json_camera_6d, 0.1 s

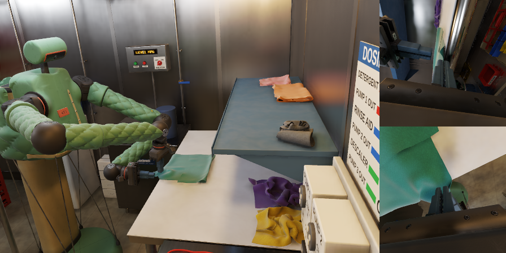R -143 210 1511, 0 92 38, -46 34 -82, 4. L -186 243 1537, 99 6 -13, 0 91 41, 2. Base. Camera 1646, -8 -94 -34
{"right": {"position": [-0.143, 0.210, 1.511], "rotation": [0.887, 0.181, -0.426, -0.463, 0.340, -0.819], "gripper": 0.004}, "left": {"position": [-0.186, 0.243, 1.537], "rotation": [-0.148, 0.409, -0.900, -0.001, 0.910, 0.414], "gripper": 0.002}, "base": [0.000, 0.000, 0.000]}

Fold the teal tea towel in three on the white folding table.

{"right": {"position": [-0.144, 0.213, 1.510], "rotation": [0.878, 0.180, -0.443, -0.478, 0.336, -0.812], "gripper": 0.007}, "left": {"position": [-0.189, 0.245, 1.533], "rotation": [-0.116, 0.392, -0.913, -0.012, 0.918, 0.396], "gripper": 0.000}, "base": [0.000, 0.000, 0.000]}
